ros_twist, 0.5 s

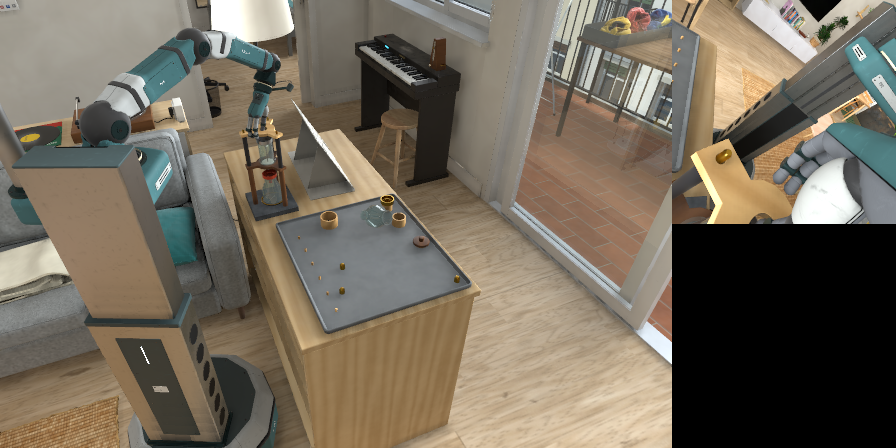R 530 -260 336, 4 12 -99, -95 32 0, 36, tips 15 21 124, 21 72 125, 4 72 125. Base. Camera -968 -638 1094, 79 6 -62, 5 -100 -4

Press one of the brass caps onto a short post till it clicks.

twist: {linear: {x: -0.015, y: -0.013, z: 0.103}, angular: {x: 0.04, y: -0.07, z: 0.05}}
gripper: {position: 0.036}
thumb: {thumb_x: 0.000, thumb_y: 0.000, thumb_z: 0.000}
index: {index_x: 0.000, index_y: 0.000, index_z: 0.000}
middle: {middle_x: 0.000, middle_y: 0.000, middle_z: 0.000}
cmd_vel: {linear: {x: 0.000, y: 0.000}, angular: {z: 0.000}}
